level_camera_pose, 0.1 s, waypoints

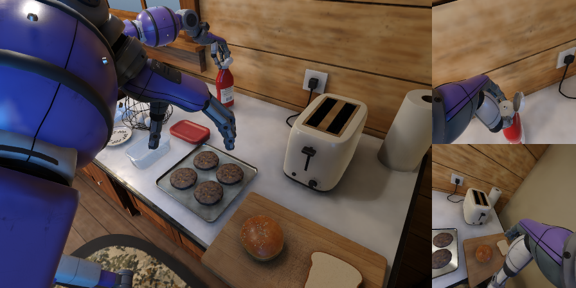R -59 247 303, 0 100 0, 99 0 10, 96, tips 15 -12 123, 21 106 124, 4 106 125, -13 107 122. L 1 409 964, 23 95 -20, -63 -1 -78, 31, tips 15 -24 124, 20 -71 125, 4 -69 125, -12 -64 122. Camera 613, -5 65 76, 100 7 0
R485562326500600500599500510096t500500500i500500500m500500500r500500500 L500602491523595480437499422031t500500500i500500500m500500500r500500500

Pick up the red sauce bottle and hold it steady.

R486562326500600502599500510096 L500587489524595481437500422016t505460483i500528490m501513495
